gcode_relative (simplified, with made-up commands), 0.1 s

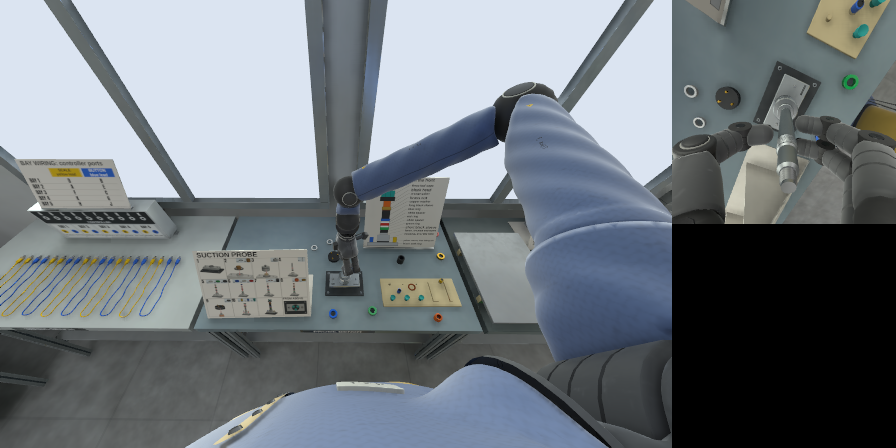R 602 -127 168, 0 0 -100, -98 -20 0, 24, tips 0 -24 159, 15 22 160, -15 23 160. Base. Head -9 48. Camera 136 -18 943, 66 -10 -75, -16 -99 0

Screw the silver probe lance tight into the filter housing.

G91 G1 X-0.7 Y-0.5 Z0.3 A0.0 B0.2 C10.9 S24.3
